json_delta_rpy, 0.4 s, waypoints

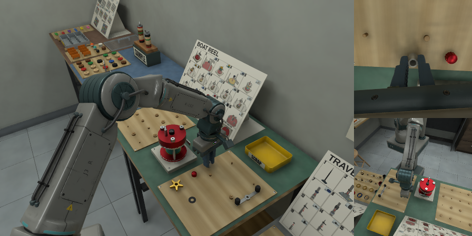R 552 345 25, -1 -1 -100, -94 -35 1, 15. Camera 266 -257 731, 23 76 -61, 94 -33 -5

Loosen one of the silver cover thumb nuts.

{"arm": {"position": {"x": -0.7, "y": -0.3, "z": 5.5}, "rotation": {"roll": 0.0, "pitch": 0.0, "yaw": -0.5}, "grip": 0.25}}
